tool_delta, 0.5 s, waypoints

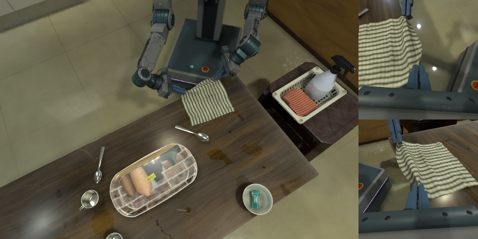R -14 889 575, 83 56 -1, 7 -12 -99, 2. L 150 875 644, -59 79 -19, -12 15 98, 2. Camera 1418, -3 90 43, 100 3 0

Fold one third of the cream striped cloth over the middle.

R498499501500500504498 L498500502497502497501
